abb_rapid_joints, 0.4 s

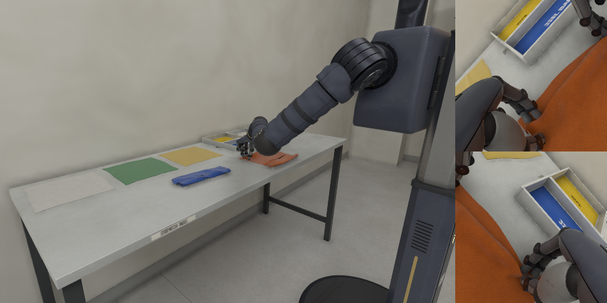R joints 80 18 -120 58 78 -23 31, 685 -94 814, 0 0 -100, 90 44 0, 0, tips 15 41 123, 23 54 125, 6 53 124, -10 42 56, -22 42 51. L joints 41 18 -52 78 16 -59 41, 641 85 817, 8 -1 -100, -99 13 -8, 19, tips 15 -28 124, 24 -61 126, 6 -63 125, -10 -41 66, -22 -39 59. Torso joints 735. Base. Camera -277 908 1211, 76 -58 -29, -61 -80 0
T_ROB_R: MoveAbsJ [80.2,17.5,-119.5,57.8,78.5,-22.7,31.0], vmax, fine, tool0;
T_ROB_R: g_MoveTo 0.0;
T_ROB_R: Set_thumb [15.3,41.2,122.5];
T_ROB_R: Set_index [23.5,54.1,124.7];
T_ROB_R: Set_middle [5.8,53.2,123.7];
T_ROB_R: Set_ring [-10.4,42.4,56.2];
T_ROB_R: Set_little [-21.9,41.7,51.1];
T_ROB_L: MoveAbsJ [40.6,18.4,-52.5,77.6,15.8,-59.1,41.0], vmax, fine, tool0;
T_ROB_L: g_MoveTo 18.7;
T_ROB_L: Set_thumb [15.1,-28.4,124.5];
T_ROB_L: Set_index [23.7,-61.0,125.9];
T_ROB_L: Set_middle [6.2,-63.2,125.3];
T_ROB_L: Set_ring [-9.7,-40.7,65.7];
T_ROB_L: Set_little [-21.7,-39.2,59.2];
Set_torso [735.2];
Set_base [0.0,0.0,0.0];

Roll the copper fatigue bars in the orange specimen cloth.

T_ROB_R: MoveAbsJ [79.8,17.3,-119.4,57.1,79.4,-22.9,29.8], vmax, fine, tool0;
T_ROB_R: Set_thumb [17.0,52.2,118.5];
T_ROB_R: Set_index [22.2,49.0,122.7];
T_ROB_R: Set_middle [6.0,49.1,121.4];
T_ROB_R: Set_ring [-10.2,42.3,56.2];
T_ROB_R: Set_little [-21.4,41.7,50.9];
T_ROB_L: MoveAbsJ [39.9,18.2,-52.7,77.1,13.3,-56.9,42.0], vmax, fine, tool0;
T_ROB_L: g_MoveTo 3.4;
T_ROB_L: Set_thumb [15.0,-35.6,124.5];
T_ROB_L: Set_index [23.8,-50.6,125.4];
T_ROB_L: Set_middle [6.2,-55.1,125.3];
T_ROB_L: Set_ring [-9.7,-40.7,65.3];
T_ROB_L: Set_little [-21.5,-39.2,58.6];
